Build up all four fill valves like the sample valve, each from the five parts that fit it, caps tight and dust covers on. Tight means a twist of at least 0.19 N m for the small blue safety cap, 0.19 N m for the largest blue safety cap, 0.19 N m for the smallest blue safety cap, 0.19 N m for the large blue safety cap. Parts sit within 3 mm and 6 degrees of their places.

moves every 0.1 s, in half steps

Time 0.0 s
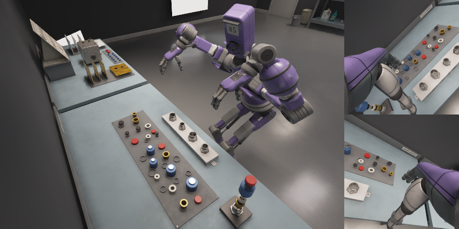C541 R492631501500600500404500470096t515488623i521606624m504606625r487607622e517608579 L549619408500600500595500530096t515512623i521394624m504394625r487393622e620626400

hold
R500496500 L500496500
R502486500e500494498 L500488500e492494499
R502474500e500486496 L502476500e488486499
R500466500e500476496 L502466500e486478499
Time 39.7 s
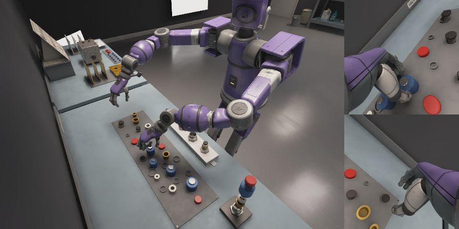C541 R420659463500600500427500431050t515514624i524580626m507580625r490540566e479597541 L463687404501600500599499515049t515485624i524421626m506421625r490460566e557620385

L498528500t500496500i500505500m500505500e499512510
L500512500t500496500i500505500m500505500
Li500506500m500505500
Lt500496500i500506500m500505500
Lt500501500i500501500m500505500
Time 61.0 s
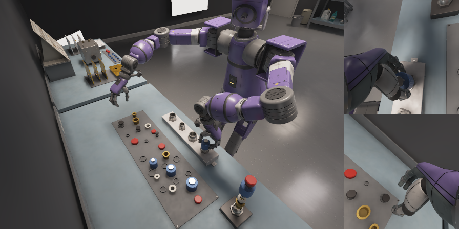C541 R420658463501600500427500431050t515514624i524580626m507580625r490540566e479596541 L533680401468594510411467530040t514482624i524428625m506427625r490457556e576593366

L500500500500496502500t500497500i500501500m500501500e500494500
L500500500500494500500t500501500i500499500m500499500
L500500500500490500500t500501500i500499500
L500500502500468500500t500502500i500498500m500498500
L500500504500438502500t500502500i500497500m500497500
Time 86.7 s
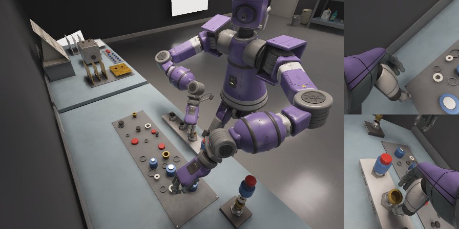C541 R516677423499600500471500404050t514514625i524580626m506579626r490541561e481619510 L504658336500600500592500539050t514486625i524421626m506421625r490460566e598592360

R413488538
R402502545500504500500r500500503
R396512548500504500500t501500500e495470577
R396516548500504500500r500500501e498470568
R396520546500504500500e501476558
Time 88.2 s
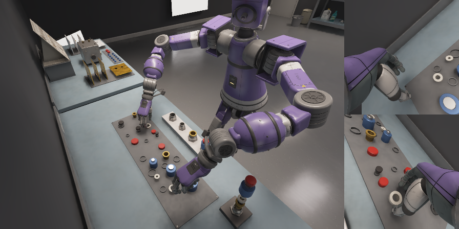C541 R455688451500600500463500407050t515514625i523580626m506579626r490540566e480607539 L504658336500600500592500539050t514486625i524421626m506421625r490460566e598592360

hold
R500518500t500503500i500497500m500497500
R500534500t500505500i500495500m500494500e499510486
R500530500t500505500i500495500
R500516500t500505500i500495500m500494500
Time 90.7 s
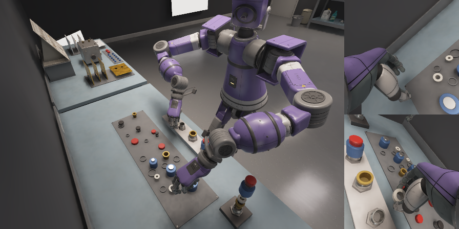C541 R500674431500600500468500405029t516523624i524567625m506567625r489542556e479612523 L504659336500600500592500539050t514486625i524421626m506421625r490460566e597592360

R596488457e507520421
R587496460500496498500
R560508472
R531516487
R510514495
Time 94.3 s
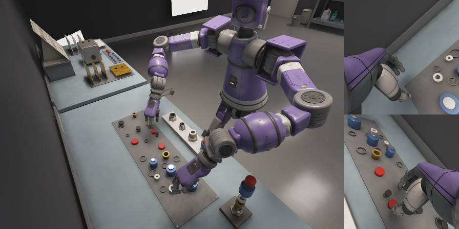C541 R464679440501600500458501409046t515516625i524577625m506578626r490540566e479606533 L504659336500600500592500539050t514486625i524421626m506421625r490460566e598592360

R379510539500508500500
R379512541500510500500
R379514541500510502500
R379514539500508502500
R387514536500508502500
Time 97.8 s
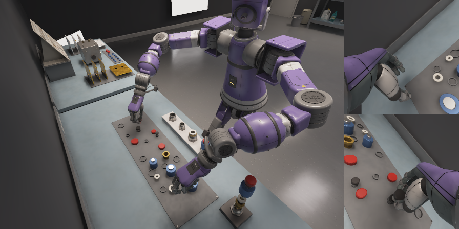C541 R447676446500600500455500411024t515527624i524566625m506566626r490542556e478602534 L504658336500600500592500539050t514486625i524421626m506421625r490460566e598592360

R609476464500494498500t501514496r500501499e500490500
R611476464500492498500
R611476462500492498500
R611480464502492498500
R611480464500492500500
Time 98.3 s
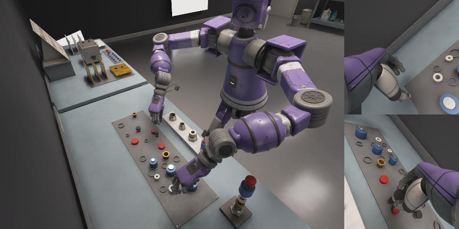C541 R477670436500600500462500408025t515527624i524566625m506566626r490543555e478602532 L504659336500600500592500539050t514486625i524421626m506421625r490460566e597592360

R613482464500492500500e494508456
R611484464500492500500e495508444
R613486462500492500500e498514434
R611490462500492498500e503518427
R605498466500492498500e507522425
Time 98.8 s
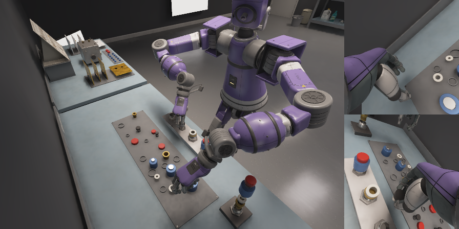C541 R504667427500600500468500405025t515527624i524566625m506566626r490543555e477606516 L504658336500600500592500539050t514486625i524421626m506421625r490460566e598592360

R590504472500492500500e512524431
R566512480e513522449
R537516489
R514512497500498498500
hold
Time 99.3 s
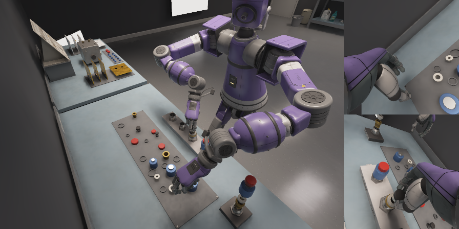C541 R519670422501600500471500404025t515527624i524566625m506566626r490543555e480611505 L504659336500600500592500539050t514486625i524421626m506421625r490460566e597592360

hold
hold
R498506498498500504500
R498514500497500506500
R500518500496500504500
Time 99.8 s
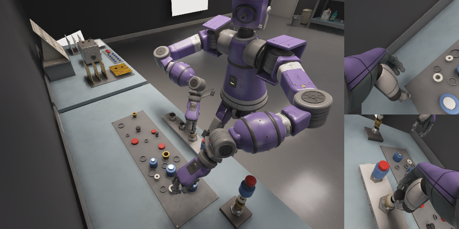C541 R519672422498600499472498404025t515527624i524566625m506566626r490543555e480612506 L504659336500600500592500539050t514486625i524421626m506421625r490460566e598592360

R500516500
R502516500
R502518502
R500516500
R498512500
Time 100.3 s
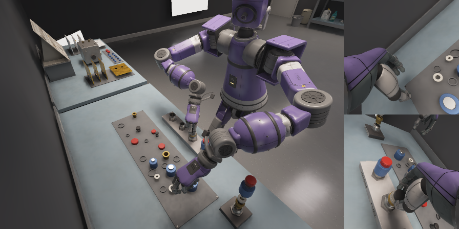C541 R519676422498600498472497404025t515526624i524566625m506566626r490543555e481615506 L504658336500600500592500539050t514486625i524421626m506421625r490460566e598592360

R500508500
hold
hold
R500502500500502500500t501511498i499495499m500494499 L502502504t501502500i500497500m500497500
Rt500504499i500498499m500498499 L503504508t501507500i500492500m500492500
R500502500502504500500t500499500i500501500m500501500 L503506508t500507500
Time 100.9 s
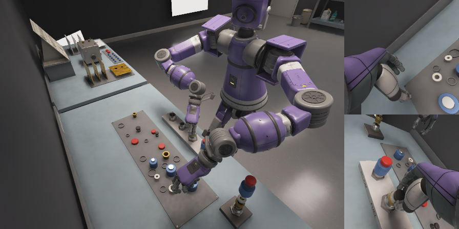C541 R519677422497600498471497404025t515525624i524566625m506566625r490543555e481616506 L505659337500600500592500539056t515488625i524418626m506417625r490460566e598592360

Rt500499500i500502500m500502500 L503506508
Rt500499500i500502500m500502500 L505506508
R500498502500498500500t500498500i500503500m500503501 L505506510500502500500
R498488502500498498500t500495500i500505500m500507500r500499502 L505510514
R488476503502500498500t500490500i500510500m500511500r500499505 L506516518500502500500
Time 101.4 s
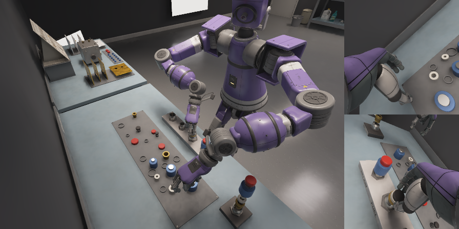C541 R519676422498600498470498405033t515522624i524571625m506570626r490543556e481616506 L506661339500600500592500539065t515493625i524413626m506413625r490460566e599593360

R455472516504504496500t500492500r500498507e483464530 L508522519500502500500
R421474531504510496500r500498506e479458558 L508524521500502500500
R399478541502516498500i500502500r500499505e485460578 L508522523500504500500
R388478546500518500500e492462583 L508520523
R384478549500518500500r500500502e495464581 L510524523
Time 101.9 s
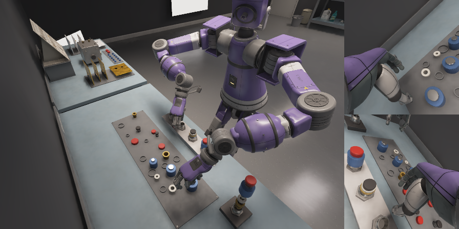C541 R498669431500600500461500408050t515514624i524579625m506579625r490540565e477606521 L508666345500600499593500536065t515493625i524413626m506413625r490460566e602595360

R386482549500518500500e501470572 L510528523500502500500
R382480547500518500500 L508524521500504500500
R388480544500516500500 L508522519
R386482547500518500500 L510528521502502500500
R386482547500518500500 L510524521500504500500
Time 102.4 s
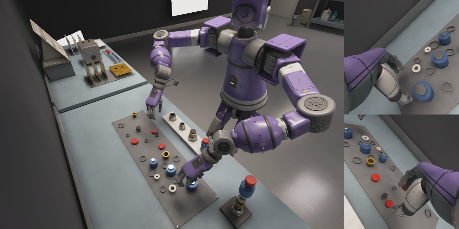C541 R470664442501600500448500415050t515514624i524579625m506579625r490540566e479599538 L510673350500600500594500535065t515493625i524413626m506413625r490460566e603597360

R384484549500518500500 L508522519
R382484549500518502500e504480520 L508522517500502500500
R386484547500518502500 L505516512
R388484546500516500500 L505512508
R398488544502516500500 L503510506500502500500
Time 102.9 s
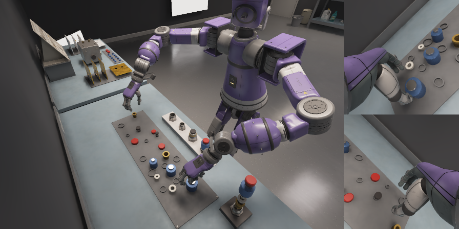C541 R436660456501600500434501425050t515514624i524579625m506579625r490540566e480595543 L512678355500600500594500533065t515493625i524413626m506413625r490460566e604600360

R405490539500514502500 L501510506
R430496528500510502500 L501510506
R459500516500506500500 L503508506
R481500508500504502500
hold
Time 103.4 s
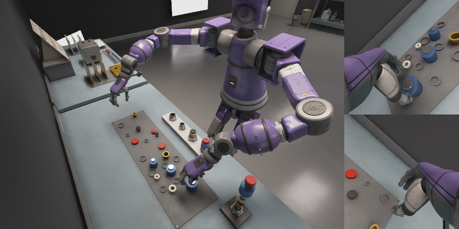C541 R420658463501600500427500431050t515514624i524579625m506579625r490540566e479596541 L513680356500600500595500532065t515493625i524413626m506413625r490460566e604601361

hold
hold
L498532500t500498500i500502500m500503500
L498560500t500496500i500504500m500505500
L500554500i500504500m500505500e482520504
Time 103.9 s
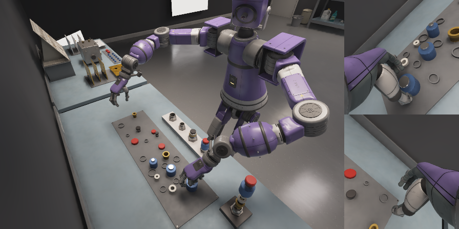C541 R420658463500600500427500431050t515514624i524579625m506579625r490540566e479596541 L513687356500600500595500532061t515491625i524415626m506416625r490460566e602604361

L500530498t500496500i500504500m500505500
L498510498t500497500i500505500m500505500
Lt500496500i500505500m500505500
Lt500496500i500505500m500505500
Lt500496500i500505500m500505500
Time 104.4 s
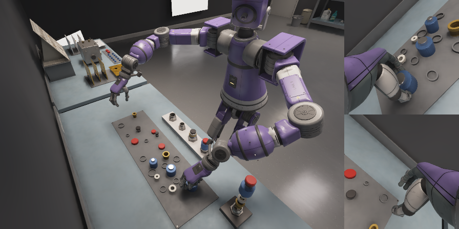C541 R420658463500600500427500431050t515514624i524579625m506579625r490540566e479596541 L512691356500600500595500532049t515486625i524422626m506423625r490460566e600605361

Lt500501500i500505500m500505500
Lt500499500i500501500m501500500
Lt501485498i499505499m500505499r500500499
L502498500t502471494i499511498m500510497r500500497
L500486500t503464490i498516496m499516495
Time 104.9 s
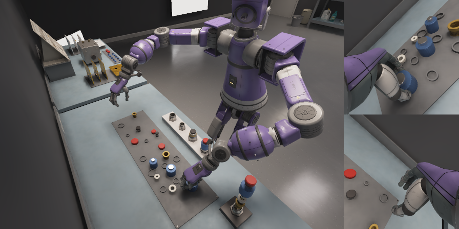C541 R420658463500600500427500431050t515514624i524579625m506579625r490540566e479596541 L513691356500600500595500532044t515484625i524425626m506425625r490460564e601605361

L501472506t503467490i498517496m499516494r500500497
R500500500 L503458534500502500500t503465490i498520496m499519494r500500497
L506450566500504500500i498520495
L506444590500504500500m500519494r500500497
L509448598500504500500
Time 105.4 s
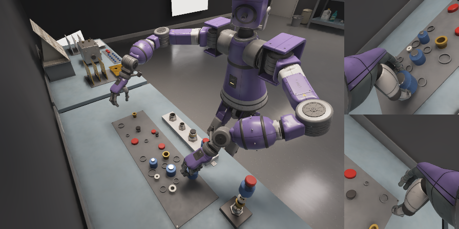C541 R420658463500600500427500431050t515514624i524579625m506579625r490540566e479596541 L514680368500600499595500530042t516483625i523426626m505426625r490460560e605602361

L510450606t502464489i499518495m500518494r500499497
L510452608502504500500e486490499
L510456608502504498500e474490500
L510456610500504498500r500499499e462494501
L512464609500504498500e452502504
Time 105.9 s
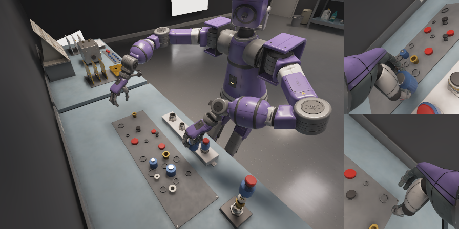C541 R420658463500600500427500431050t515514624i524579625m506579625r490540566e479596541 L516667397500600499596500527042t515483625i524427625m506426625r490458557e600600361

L510472610502506500500e440508507
L509488604e433516514
L508506592500504500500e431524518
L505518558
L503526528
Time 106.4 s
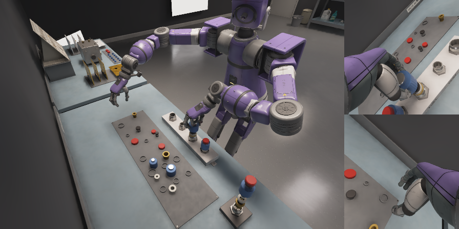C541 R420658463500600500427500431050t515514624i524579625m506579625r490540566e479596541 L519665421500600499597501524042t515483625i524427625m506426625r490458556e585605364

L501516508
hold
hold
hold
L498508500
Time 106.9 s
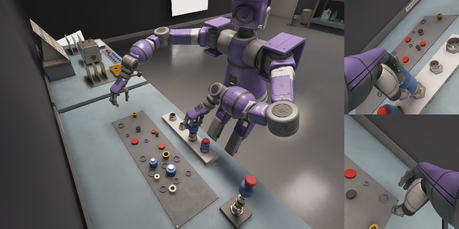C541 R420658463500600500427500431050t515514624i524579625m506579625r490540566e479596541 L519667422500600500597500524042t515483625i524427625m506426625r490458556e584607365

L498516498
L498522498
L500526500
L500528500
L500528500
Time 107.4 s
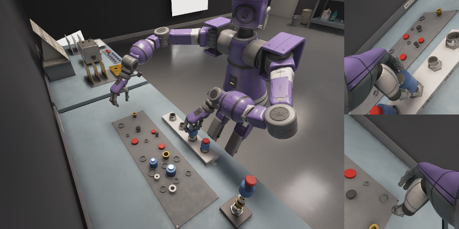C541 R420658463500600500427500431050t515514624i524579625m506579625r490540566e479596541 L519674422500600500597500524042t515483625i524427625m506426625r490458556e584610366

L500524500
L500520500500508500500
L500512500500540500500e519476488
L500506500500572498500e526450480
L502506502500590498500
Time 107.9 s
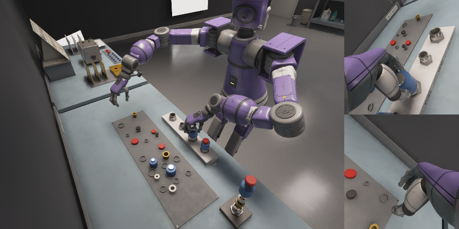C541 R420658463500600500427500431050t515514624i524579625m506579625r490540566e479596541 L519677422500600499599499487042t515484625i525427625m505427625r490458556e588607364

L502506502502588500500
L500504500502554500500e492452497
L500504498502520500500
hold
hold
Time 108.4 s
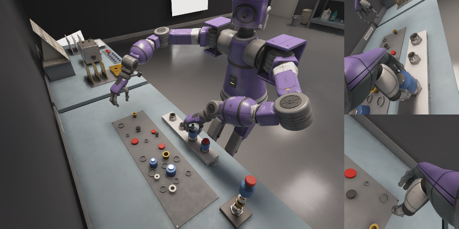C541 R420658463500600500427500431050t515514624i524579625m506579625r490540566e479596541 L519677423500600500590500455042t515484625i525428625m505427625r490458556e588597363

L502504498500498500500t502472493i498513497m501513496r500499500
L504502498500496500500t501490499i499504499m500505499
L504502498500496500500t500501500i500499500m499500500r500501500
L502502498500496500500t500502500m499500500r500501500
L502502498500494498500t500502500i500499500m500499500
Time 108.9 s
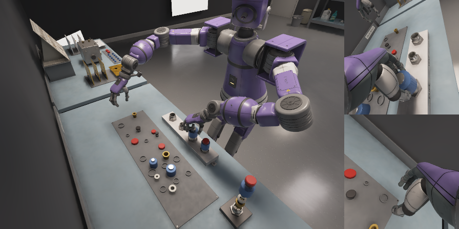C541 R420658463500600500427500431050t515514624i524579625m506579625r490540566e479596541 L519677422500600500591500458047t515486625i525425625m505424626r490458556e589598362

L502502498500490498500t500502500i500499500m500499500
L500502500497470494500t500505500i500495500m500496500r500500502
L500500500497446490500t500506500i499491500m501491500r500501505
L498500500499424486500t501504500i498491500r500501505e467536515
L496500498499408484500t501501500i499496500m501497500r500501506
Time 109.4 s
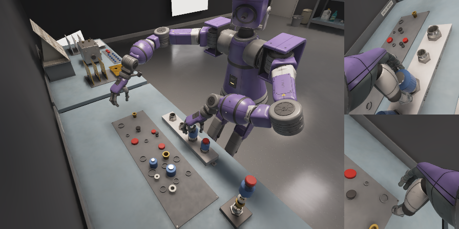C541 R420658463500600500427500431050t515514624i524579625m506579625r490540566e479596541 L519677422507600500600493494061t515491625i524416625m506416626r490459561e586604364

L494500499501402484500t500499500i500501500r500501505e438534528
L496502498505402484500t500499500i500502500
L498504496509400483500e449532531
L502506496509402487500r500500501
L502504498505400493500e465532529
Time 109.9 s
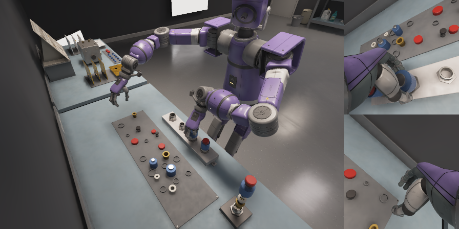C541 R420658463500600500427500431050t515514624i524579625m506579625r490540566e479596541 L519678422513597519556476580060t515491625i524416625m506416626r490460566e573614372

L504502500502404498500
L504500500500418500500e474526526
L504500500500432498500e474506518
L500500500500462498500
L500500500500486500500
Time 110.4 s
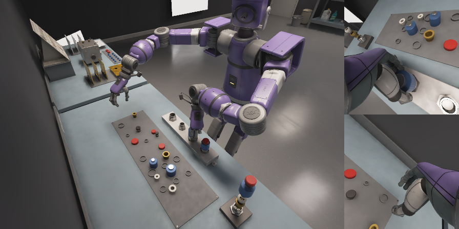C541 R420658463500600500427500431050t515514624i524579625m506579625r490540566e479596541 L519678422501597524503476597060t515491625i524416625m506416626r490460566e566618377

hold
hold
L498500500500502500500t500498500i500503500m500503500
L498500500500504500500t500492500i500509500m500509500
Lt500489500i500512500m500512500
L500500500500504500500t500489500i500512500m500513500
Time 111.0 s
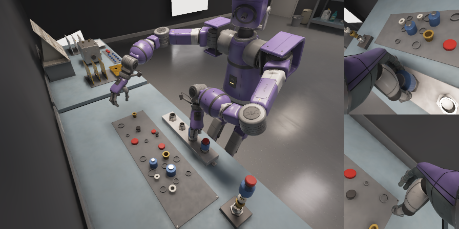C541 R420658463500600500427500431050t515514624i524579625m506579625r490540566e479596541 L519678422501597524504476597048t515486625i524423625m506423626r490460566e566618377

L500500500500504500500t500499500i499500500m500501499
L500500502500508500500t500494499i499501499m500502498r500500499e498490498
L500500502500520500500t500489498i499503499m500503498r500500497e499486494
L498500500500536500500t500488498i500505499m500505498
L498500500500554500500t499488498i500507499m500507498r500500497
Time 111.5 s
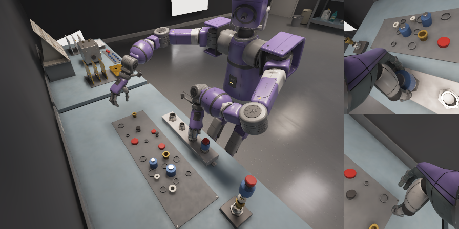C541 R420659463500600500427500431050t515514624i524579625m506579625r490540566e479596541 L519678422505597523519476595047t516485624i523423625m506423625r490460564e567616376

L498500500500572500500r500500497
L496500502500594500500m500507499r500500497e528462471
L496500502502608500500r500500497
L498500504502616498500e537458470
L498500504500618500500r500499497
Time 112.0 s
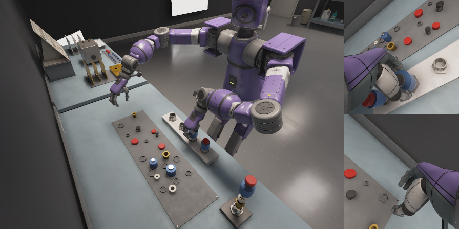C541 R420658463500600500427500431050t515514624i524579625m506579625r490540566e479596541 L519678422522597511585476547046t516485624i524424625m506424625r490460559e574607369

L500500504502620500500e528458479
L502500504502616498500
L502500504502610498500r500499499
L502500504502604500500e486450501
L504500502502600500500
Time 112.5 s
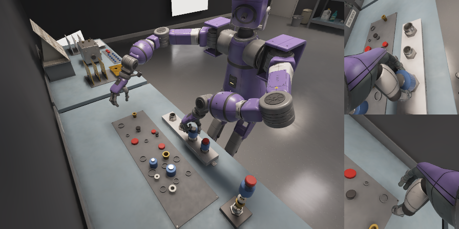C541 R420658463500600500427500431050t515514624i524579625m506579625r490540566e479596541 L519678423520597486582476448046t516485624i524424625m506424625r490458556e576596366

L504500502500594498500r500499499
L504500502500594498500
L504500500500600498500
L504500500500606498500
L504500500500610498500e462514522
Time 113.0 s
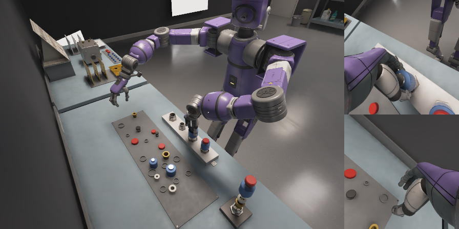C541 R420658463500600500427500431050t515514624i524579625m506579625r490540566e479596541 L519678423501597476508476403046t516485624i524424625m506424626r490457556e569595369

L506500497500614498500
L504500498498616498500e455506530
L504500496498620498500
L504500496498616500500e455494532
L502500496498614500500
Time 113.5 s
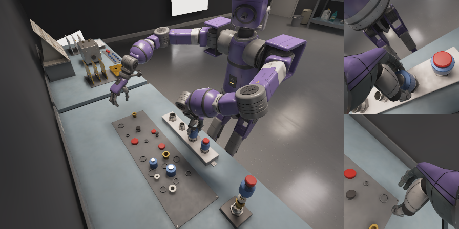C541 R420658463500600500427500431050t515514624i524579625m506579625r490540566e479596541 L520679422479597487419476447046t515485624i524424625m506424625r490457556e558596377

L502500496498602500500
L500500496498580500500e478488520
L500500498498544500500
L500500500500516500500
hold
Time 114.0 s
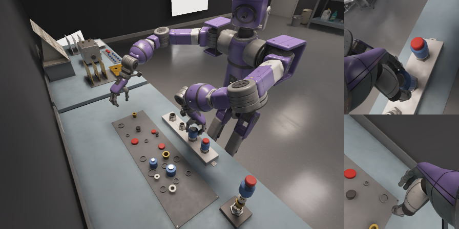C541 R420658463500600500427500431050t515514624i524579625m506579625r490540566e479596541 L520679422476597500403476502046t515485624i524424625m506424625r490457556e553594381

hold
L500500500498498500500t499491499i499505500m500505499
L500500500498496500500t500497500i500502500m500502500
L500500500500494502500t500501500i500499500m500499500
L498500500500490502500t500501500i500498500
